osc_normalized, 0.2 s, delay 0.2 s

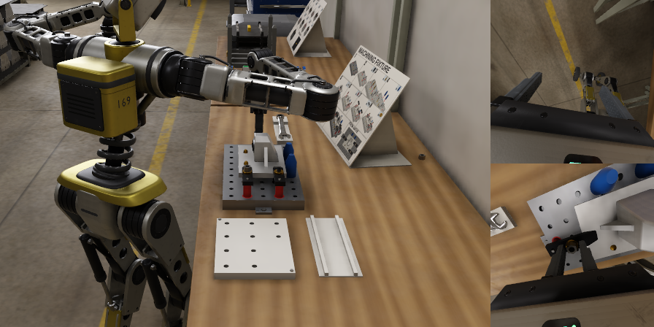R 304 -252 95, 0 0 -100, -89 -45 0, 27. L 322 322 182, 0 0 -100, 0 -100 0, 110. Base. Camera -1046 -1031 690, 78 48 -41, 53 -85 2

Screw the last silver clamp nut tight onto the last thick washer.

[-0.001, 0.000, 0.050, 0.000, 0.000, 0.000, 0.50, 0.000, 0.000, 0.000, 0.000, 0.000, 0.000, -1.00, 0.000, 0.000, 0.000]
